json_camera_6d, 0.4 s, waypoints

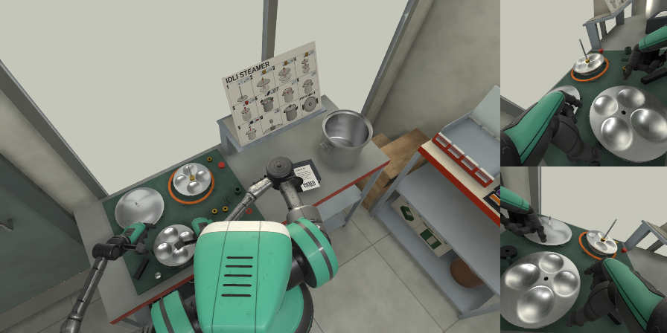R -208 266 1216, -25 57 78, -26 -82 51, 59, tips 15 -4 125, 15 97 126, 6 43 72, -10 40 64, -21 39 58. L -374 276 1206, 27 52 81, -7 85 -52, 61, tips 15 5 124, 15 -98 126, 7 -43 74, -10 -40 66, -21 -39 59. Base. Camera 1252, 0 -54 -84
{"right": {"position": [-0.208, 0.266, 1.216], "rotation": [-0.933, 0.071, -0.353, -0.256, -0.819, 0.513], "gripper": 0.059, "thumb": [0.015, -0.004, 0.125], "index": [0.015, 0.097, 0.126], "middle": [0.006, 0.043, 0.072], "ring": [-0.010, 0.040, 0.064], "little": [-0.021, 0.039, 0.058]}, "left": {"position": [-0.374, 0.276, 1.206], "rotation": [0.961, -0.083, -0.263, -0.068, 0.852, -0.518], "gripper": 0.061, "thumb": [0.015, 0.005, 0.124], "index": [0.015, -0.098, 0.126], "middle": [0.007, -0.043, 0.074], "ring": [-0.010, -0.040, 0.066], "little": [-0.021, -0.039, 0.059]}, "base": [0.000, 0.000, 0.000]}

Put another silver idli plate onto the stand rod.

{"right": {"position": [-0.202, 0.268, 1.226], "rotation": [-0.925, 0.093, -0.368, -0.282, -0.817, 0.503], "gripper": 0.059, "thumb": [0.014, -0.004, 0.125], "index": [0.015, 0.098, 0.126], "middle": [0.006, 0.043, 0.072], "ring": [-0.010, 0.040, 0.064], "little": [-0.021, 0.039, 0.059]}, "left": {"position": [-0.372, 0.284, 1.215], "rotation": [0.962, -0.081, -0.259, -0.070, 0.847, -0.527], "gripper": 0.061, "thumb": [0.015, 0.005, 0.124], "index": [0.015, -0.098, 0.126], "middle": [0.007, -0.044, 0.074], "ring": [-0.010, -0.040, 0.066], "little": [-0.021, -0.039, 0.059]}, "base": [0.000, 0.000, 0.000]}
